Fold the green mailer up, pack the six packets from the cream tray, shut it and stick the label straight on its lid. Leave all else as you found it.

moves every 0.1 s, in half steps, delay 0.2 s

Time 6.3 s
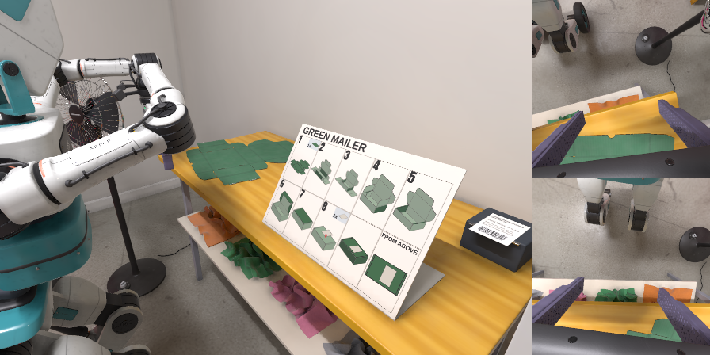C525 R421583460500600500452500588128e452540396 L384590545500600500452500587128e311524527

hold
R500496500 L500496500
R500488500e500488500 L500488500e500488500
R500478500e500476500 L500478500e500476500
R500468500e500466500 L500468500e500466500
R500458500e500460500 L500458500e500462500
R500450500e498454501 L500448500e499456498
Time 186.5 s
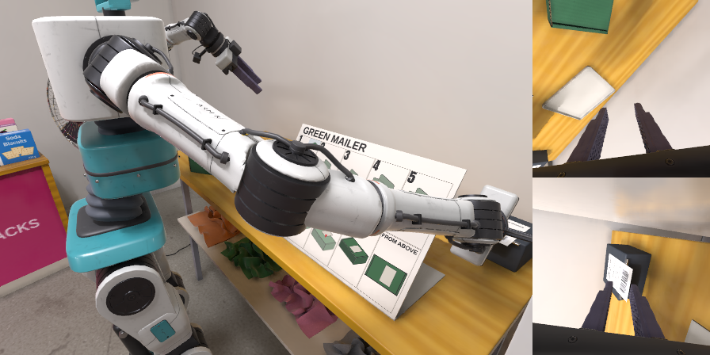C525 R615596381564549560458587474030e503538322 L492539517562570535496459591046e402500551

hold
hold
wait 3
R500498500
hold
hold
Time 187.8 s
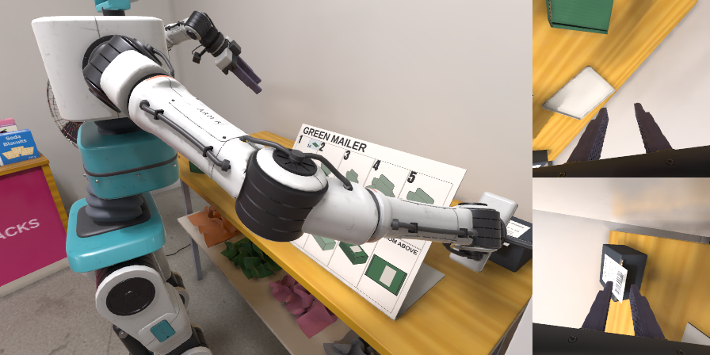C525 R617600382563549560458587473030e505542327 L492539517562570535496459591046e402500551

R527512518e522512545
R521510515e517508538
R513504509e510504522
Re503502505
hold
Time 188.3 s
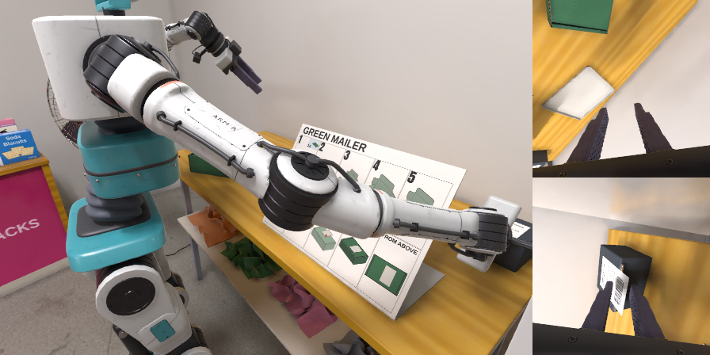C525 R623603387563549561458587473030e510546338 L492539517562570535496459591046e402500551

R500498500500500500470
R500500500
hold
hold
hold
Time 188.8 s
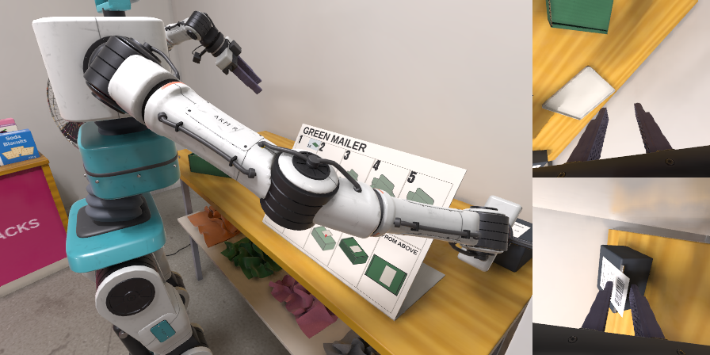C525 R623603387562550560458586473011e510546337 L492539517562570535496459591046e402500551

hold
hold
R497518500
R496512499
R494500498
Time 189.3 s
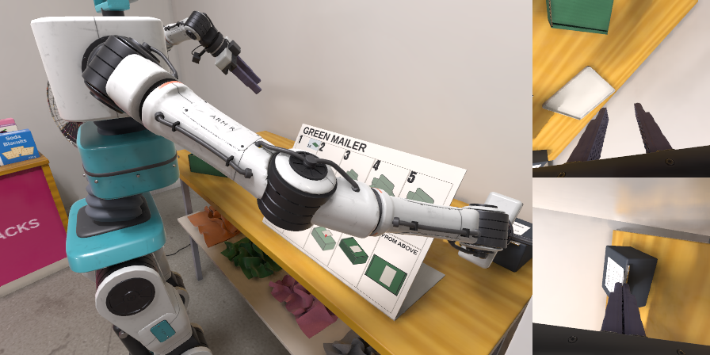C525 R623600387564547561460588474000e509546336 L492539517562570535496459591046e402500551

R493488496
R490470494497500503500
R491458492
R492450493
R494442498
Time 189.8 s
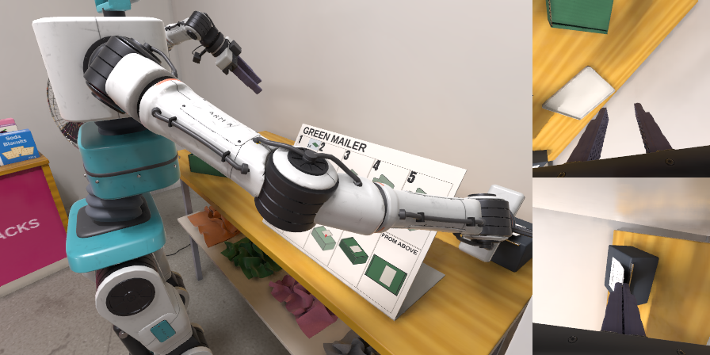C525 R621595386563549560458587473000e508541330 L492539517562570535496459591046e402500551

R500432500
R509426505
R520418514e515462505
R526412522e520462514
R523406528e524462518
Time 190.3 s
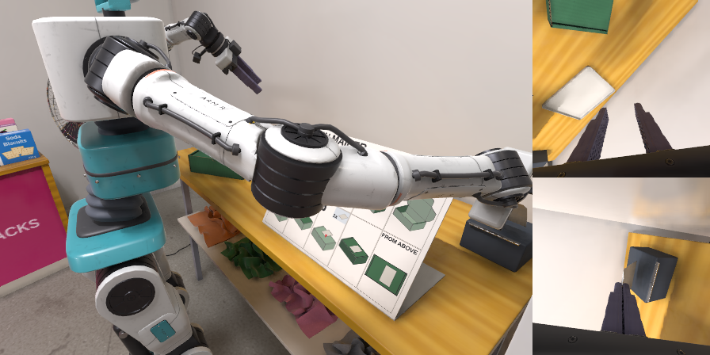C525 R623575387563549560458587473000e509531326 L492539517562570535496459591046e402500551

R517408536499498502500
R504420548499498502500
R486440562499496502500
R466460574500494500500
R452476580500492500500
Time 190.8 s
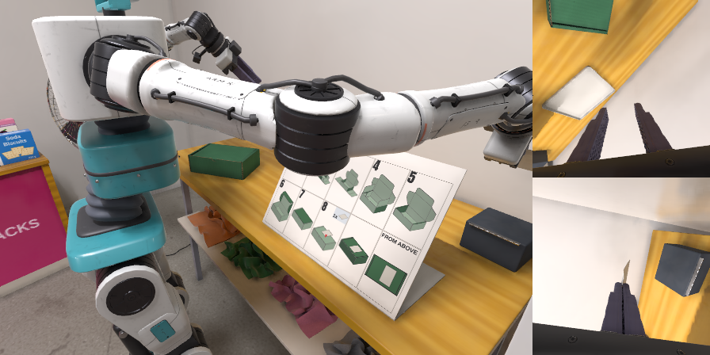C525 R625553399561551561457586471000e514523331 L492539517562570535496459591046e402500551

R445484582500490500500
R443488585503488500500e501488498
R440488585503488500500e503490503
R437488586500488500500
R437488588500488500500
